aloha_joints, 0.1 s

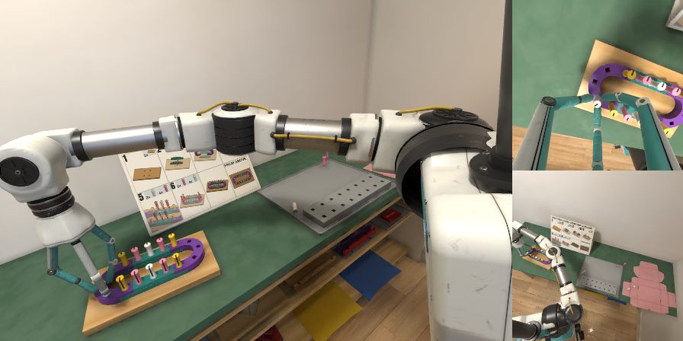R joints 107 -8 -90 42 -86 94 4, 659 174 867, 0 0 -100, -70 -72 0, 20, tips 0 -17 199, 14 8 199, -14 8 199. Torso joints 206. Base. Camera 159 288 1271, 48 -76 -44, -87 -49 -11
[1.870, -0.134, -1.569, 0.737, -1.496, 1.639, 0.076, 0.11, 0.000, -0.017, 0.199, 0.014, 0.008, 0.199, -0.014, 0.008, 0.199, 0.206, 0.000, 0.000, 0.000]

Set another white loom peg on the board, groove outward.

[1.884, -0.135, -1.564, 0.731, -1.491, 1.652, 0.072, 0.12, 0.000, -0.018, 0.200, 0.015, 0.009, 0.200, -0.015, 0.008, 0.199, 0.206, 0.000, 0.000, 0.000]
